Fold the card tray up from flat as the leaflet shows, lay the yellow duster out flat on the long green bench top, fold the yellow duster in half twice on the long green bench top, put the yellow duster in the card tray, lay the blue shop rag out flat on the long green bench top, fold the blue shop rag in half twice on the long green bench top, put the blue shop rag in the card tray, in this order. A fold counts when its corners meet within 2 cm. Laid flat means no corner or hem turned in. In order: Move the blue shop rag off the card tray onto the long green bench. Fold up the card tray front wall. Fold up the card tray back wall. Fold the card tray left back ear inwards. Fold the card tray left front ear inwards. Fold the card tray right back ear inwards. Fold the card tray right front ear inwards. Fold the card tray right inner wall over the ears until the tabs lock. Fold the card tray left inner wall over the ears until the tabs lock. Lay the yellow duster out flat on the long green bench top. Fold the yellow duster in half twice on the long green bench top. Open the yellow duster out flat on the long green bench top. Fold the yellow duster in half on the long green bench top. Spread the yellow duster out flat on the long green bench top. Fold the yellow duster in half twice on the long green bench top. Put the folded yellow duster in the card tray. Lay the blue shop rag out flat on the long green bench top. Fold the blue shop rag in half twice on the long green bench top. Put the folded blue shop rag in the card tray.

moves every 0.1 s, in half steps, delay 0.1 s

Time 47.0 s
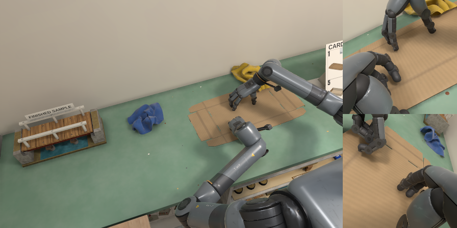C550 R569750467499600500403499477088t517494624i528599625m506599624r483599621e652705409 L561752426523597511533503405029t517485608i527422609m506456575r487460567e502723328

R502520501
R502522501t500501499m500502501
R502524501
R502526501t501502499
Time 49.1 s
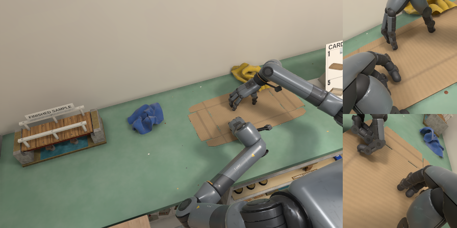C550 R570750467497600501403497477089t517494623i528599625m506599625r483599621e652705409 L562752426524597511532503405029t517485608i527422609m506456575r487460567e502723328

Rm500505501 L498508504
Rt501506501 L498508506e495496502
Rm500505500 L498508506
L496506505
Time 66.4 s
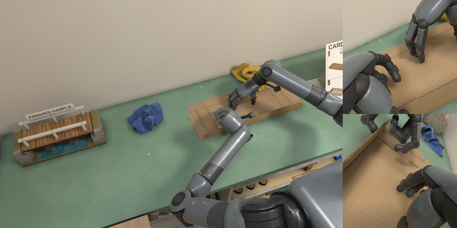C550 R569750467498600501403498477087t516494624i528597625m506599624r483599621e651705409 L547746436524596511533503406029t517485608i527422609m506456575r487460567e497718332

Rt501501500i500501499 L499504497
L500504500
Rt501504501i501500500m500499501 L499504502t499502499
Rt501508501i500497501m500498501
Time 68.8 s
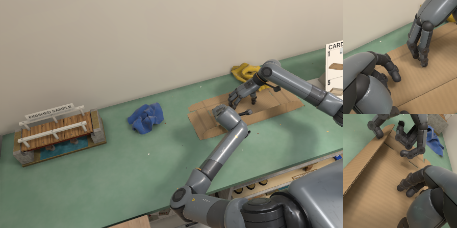C550 R569750467498600501403498477088t516493623i528598625m506599624r483599621e651705409 L545747441524597511533502405031t517487608i527422609m506456575r487460567e498716335

L494510515
L495508513
hold
Lt500498499
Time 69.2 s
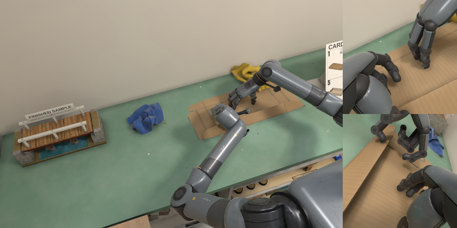C550 R569750467498600501403498477088t516494624i528598625m506599624r483599621e651705409 L544748443524597511533502405030t518486608i527422609m506456575r487460567e498716336

hold
hold
hold
Lt499498499
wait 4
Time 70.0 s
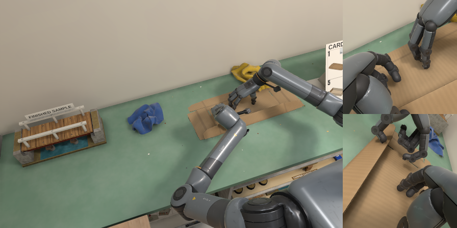C550 R569750467498600501403498477088t516494624i528598625m506599624r483599621e651705409 L544748443524597511533502406030t518485608i527422609m506456575r487460567e498716336

hold
L498504504
L500502500t499499499
L502500494
L504498491
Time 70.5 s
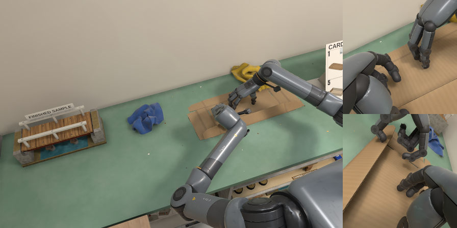C550 R569750467498600501403498477088t516493624i528598625m506599624r483599621e651705409 L545747442524597511533502406029t517484607i527422609m506456575r487460567e498716336

L505498487
L505500487t499501500
L506502485
L504506484
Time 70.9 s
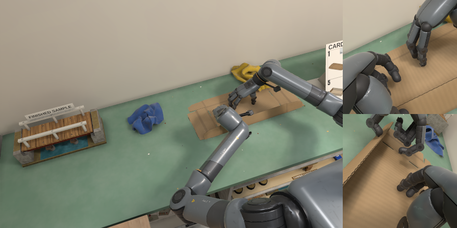C550 R569750467498600501403498477088t516493624i528598625m506599624r483599621e651705409 L546746438524597511533503406029t517484607i527422609m506456575r487460567e498717334

L504506486t500501500
L505508489t500501500
L505506493
L502506496
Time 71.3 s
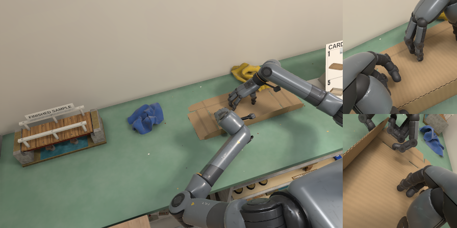C550 R569750467498600501403498477088t516493623i528598625m506598624r483599621e651705409 L547747435524597511533502406029t516485608i527422609m506456575r487460567e497718331

L500504500t501501500
hold
Lt501500500
hold
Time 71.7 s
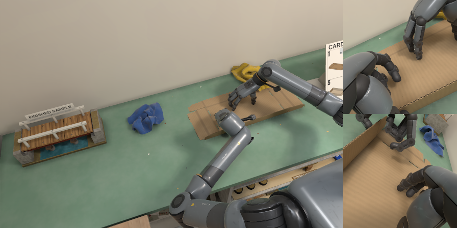C550 R569750467498600501403498477088t516493623i528598625m506598624r483599621e651705409 L547747434524597511533502406030t517486608i527422609m506456575r487460567e497718330

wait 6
L499502508
L497500512
L495500517
L493500521
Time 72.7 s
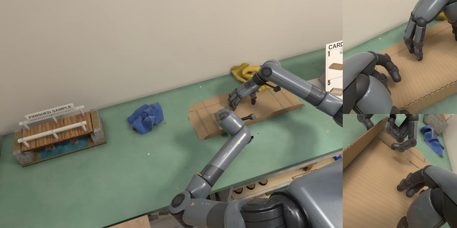C550 R569750467498600501403498477088t516493623i528598625m506598624r483599621e651705409 L547746435524597511533502405030t517486608i527422609m506456575r487460567e497718331

L493500523t500499500
L493502521
L493506521e499490513
L493506523
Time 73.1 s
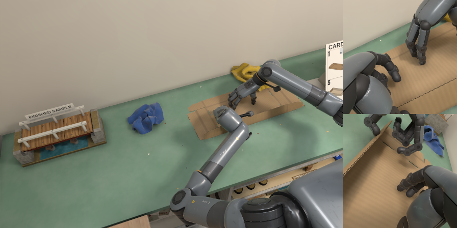C550 R569750467498600501403498477088t516493623i528598625m506599624r483599621e651705409 L546746439524596511533502405030t517486609i527422609m506456575r487460567e498717333

L491508522t500499499
L491512522
L492514520
L492516520t500498499
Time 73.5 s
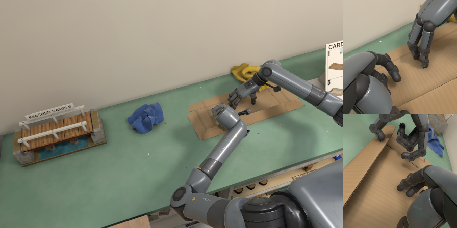C550 R569750467498600501403498477088t516493623i528598625m506599624r483599621e651705409 L545747442524596511533502405030t517486608i527422609m506456575r487460567e498716335

L492518518
L492520518
L492524520
R503532499 L492528520
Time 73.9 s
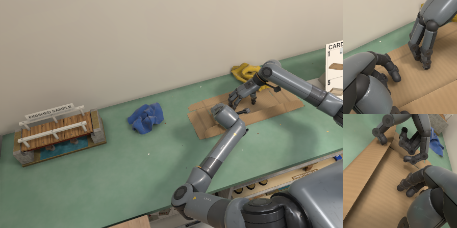C550 R569750467498600501403498477088t515493623i528598625m506599624r483599621e651705409 L544748444524596511532502405031t518487608i527422609m506456575r487460567e499716337

R503532499 L493530517t499496498
L493532517
hold
R502534501 Lt499496498
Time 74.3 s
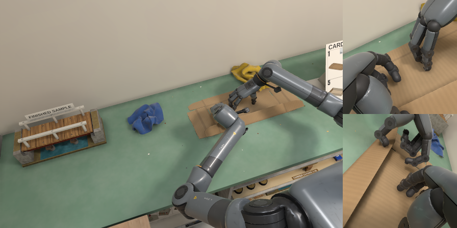C550 R569750467498600502403498477089t514493623i528598625m506599624r483599621e651705409 L544749445524596510532502405031t517486608i527422609m506456575r487460567e499716338

L492532514
hold
Lt500496499
R502536501
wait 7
Lt500495499
hold
hold
hold
hold
L492534514
L493534512502498501500
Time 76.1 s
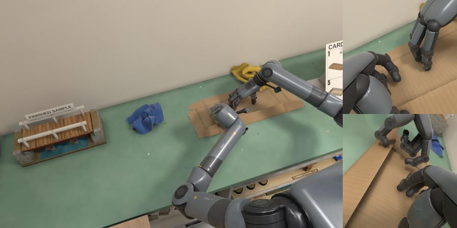C550 R569750467498600502403498477089t513493623i528598625m506599624r483599621e651706409 L544749445524596510532502405030t517486608i527422609m506456575r487460567e499716338

L495528507
L498520499
R504536502 L500514494
L503510488t499498500
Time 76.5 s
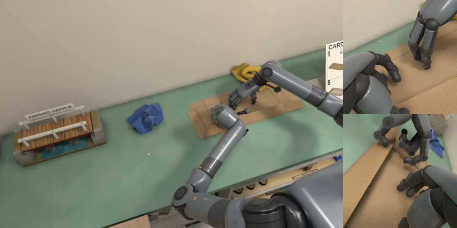C550 R569750467498600501403498477089t514492623i528598625m506599623r483599621e651706409 L544749444524596511533503406027t518482607i527422609m506456575r487460567e499716337

R506534502 L505508483
R504532502 L506506481t499501501
L507508479t499502501
L507510479t500503501
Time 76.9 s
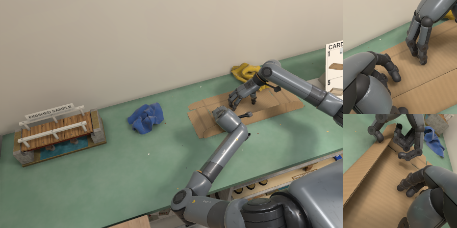C550 R569750467498600501403498476089t514492623i528598625m506599623r483599621e651705409 L546748439524596512533503406026t517482607i527422609m506456575r487460566e498718333

L507518479t500503500
R504530502 L506524481
L504528484r500500503
L502530490
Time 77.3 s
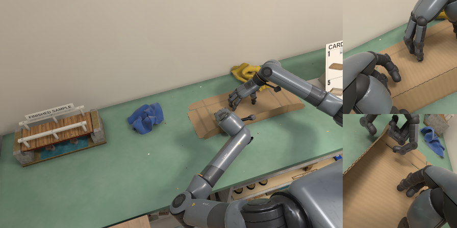C550 R569750467498600501403498476089t514492623i528598625m506599623r483599621e651705409 L547748435523597512532504405029t517484608i527422609m506456575r487459562e498718331

R504530502 L500530494
Lr500499506
L497528501r500499507
Lr500500508
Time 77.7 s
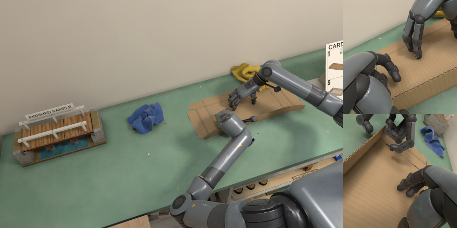C550 R569750467498600501403498476089t514492623i528598625m506599623r483599621e651705409 L548748434522597512533504406029t517485608i527422609m506456575r487459561e498719330

Lr500500509
Lr500501503
Lr500501500
R504530500
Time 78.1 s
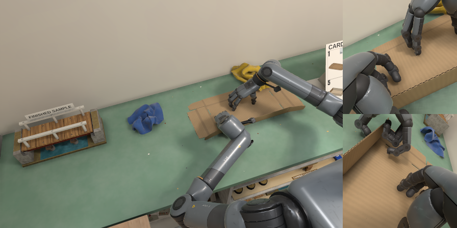C550 R569750467498600501403498476089t515492623i528598625m506598623r483599621e651705409 L547751433523597511533503406029t517485608i527422609m506456575r487460568e498720329

hold
Lr500500499
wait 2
R504526500 L499502502498500506500
R504522500 L500500500494500508500
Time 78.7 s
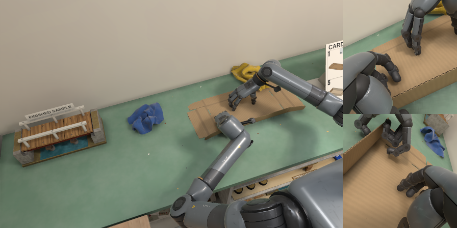C550 R569750467498600501403498476089t515492623i528598625m506598623r483599621e651705409 L547751433523597511533503406029t517485608i527422609m506456575r487460567e498720329

R504518500 L503496499493502512500e498486521
R504512500 L503494499491502516500
R504506500495502496500 L503492497490502518500
R502502501 L504494495491502516500
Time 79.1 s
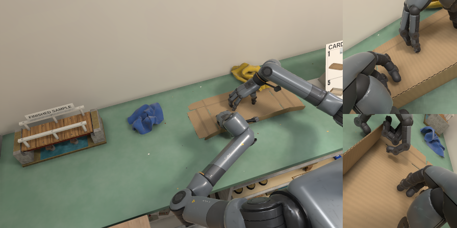C550 R569750467498600500403498476089t515494623i528598625m506600624r483599621e651705409 L547750433513599506532501405029t517485608i527422609m506456575r487460567e498718332

R502498501497502497500 L502492496493500517500
R503494499t501503500i500499500 L502494496494500515500
R501492498t500504500m500498500 L502494496495502511500
R500494500t500499500i500501500m500501500 L502496496495502507500
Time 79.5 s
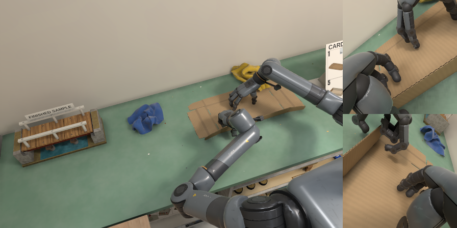C550 R570749467500600498403499477085t517496624i528598625m506599625r483599621e651705410 L548748432502600501531500405029t517485608i527422609m506456575r487460567e499716337

R500500500m500501500 L500500500500500500500
Rm500501500
hold
hold
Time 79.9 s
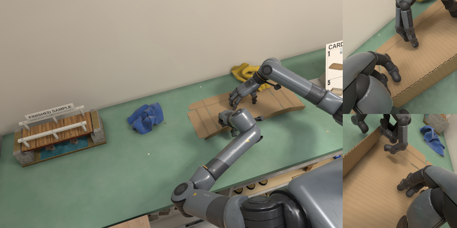C550 R570749467500600498403500477088t517494624i528599625m506599625r483599621e651704410 L548748431501600500531500405029t517485608i527422609m506456575r487460567e499715338

hold
Lt501499500i500501500
Lt501495500i500505500
Lt500495500
Lt500495500i500505500
Li500505500
Lt500498500i500505500
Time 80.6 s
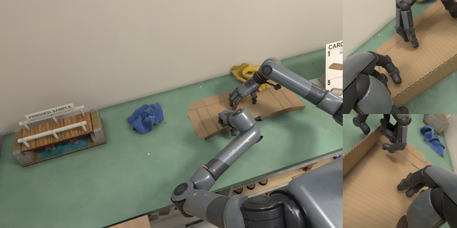C550 R570749467500600498403500477088t517494624i528599625m506599625r483599621e651704410 L548748431502600500531500405022t517480608i526427609m506456575r487460567e499715338

Lt500498500i500505500
Lt500498500i500505500
Lt500497500i500505500
Lt500497500i500505500
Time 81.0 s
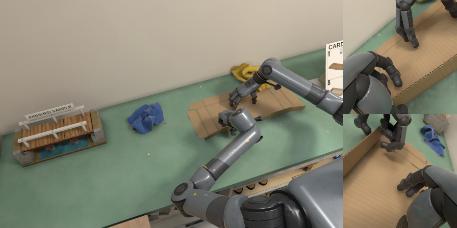C550 R570749467500600498403500477088t517494624i528599625m506599625r483599621e651704410 L548748431502600500531500405016t517477608i526433609m506456575r487460567e499715338

Lt500497500i500505500
Lt500497500i500505500
Lt500497500i500505500
Lt500496500i500505500
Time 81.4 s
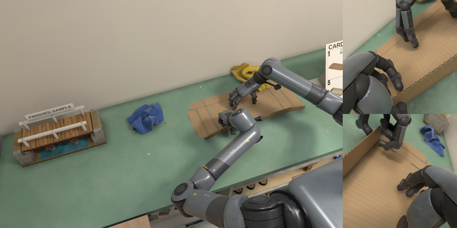C550 R570749467500600498403500477088t517494624i528599625m506599625r483599621e651704410 L548748431502600500531500405009t518473608i525439609m506456575r487460567e499715338

Lt500496500i500505500
Lt500496500i500505500
Lt500497500i500505500
Lt500496500i500505500
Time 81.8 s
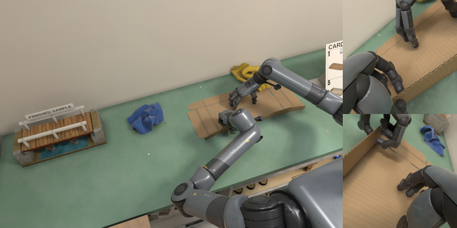C550 R570749467500600498403500477088t517494624i528599625m506599625r483599621e651704410 L548748431502600500531500405002t518469608i525445609m506456575r487460567e499715338

Lt500495500
Lt500495500
Lt500499499i500501499
Lt501496497i500505497m500500498r500500498
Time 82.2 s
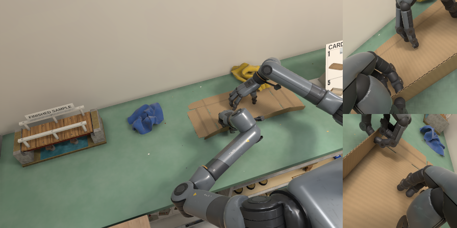C550 R570749467500600498403500477088t517494624i528599625m506599625r483599621e651704410 L548748431502600501531500405000t517465609i524449609m506456575r487460567e499715338

Lt501493496i499508495m500500497r500500497
Lt501491495i499509494
Lt501490496m500500497r500500497
Li499509495m500500497r500500497
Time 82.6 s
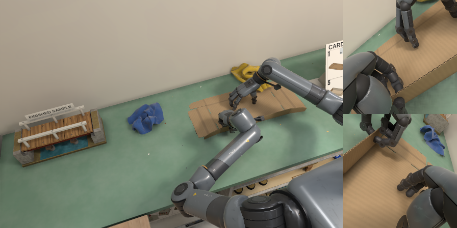C550 R570749467500600498403500477088t517494624i528599625m506599625r483599621e651704410 L548748432502600501531500405000t517465607i524450608m506456573r487460564e499715338

Lm500500497r500500497
Lm500500497r500500497
hold
Lm500500497r500499497
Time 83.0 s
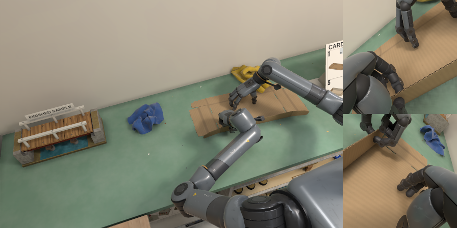C550 R570749467500600498403500477088t517494624i528599625m506599625r483599621e651704410 L548748431501600501531500405000t517465608i524451609m506455569r487460560e499715338

hold
L501500498m500500497r500499498
L502498496
Lm500500497r500499499
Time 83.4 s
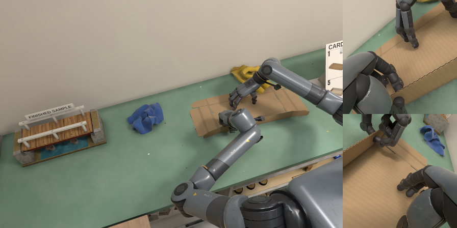C550 R570749467500600498403500477088t517494624i528599625m506599625r483599621e651704410 L548748431502600501531500405000t517464608i524451609m506455566r487459558e499715337

L501498498
hold
hold
hold
R498498490500498500500 L495500491
